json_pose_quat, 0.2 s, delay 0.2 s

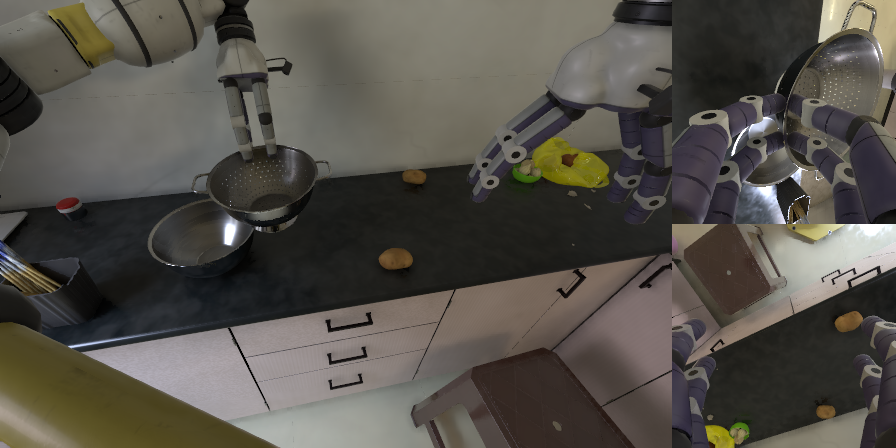R 649 -187 1180, 0 0 -100, -9 100 0, 202, tips 29 -117 235, 29 116 235, -29 116 235, -29 -116 235. L 688 421 1136, -37 -28 -89, -74 -48 46, 0, tips 29 14 234, 29 -10 233, -29 -8 234, -29 16 234. Camera 150 29 1451, 71 25 -66, 34 -94 0
{"right": {"position": [0.649, -0.187, 1.180], "rotation": [0.000, -0.046, 0.999, 0.001], "gripper": 0.202, "thumb": [0.029, -0.117, 0.235], "index": [0.029, 0.116, 0.235], "middle": [-0.029, 0.116, 0.235], "ring": [-0.029, -0.116, 0.235]}, "left": {"position": [0.688, 0.421, 1.136], "rotation": [0.218, 0.856, -0.460, -0.097], "gripper": 0.000, "thumb": [0.029, 0.014, 0.234], "index": [0.029, -0.010, 0.233], "middle": [-0.029, -0.008, 0.234], "ring": [-0.029, 0.016, 0.234]}}

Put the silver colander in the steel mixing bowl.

{"right": {"position": [0.649, -0.187, 1.181], "rotation": [0.000, -0.046, 0.999, 0.000]}, "left": {"position": [0.652, 0.517, 1.143], "rotation": [0.194, 0.783, -0.577, -0.132], "thumb": [0.030, -0.004, 0.225], "index": [0.029, 0.015, 0.220], "middle": [-0.029, 0.019, 0.220], "ring": [-0.029, -0.012, 0.221]}}
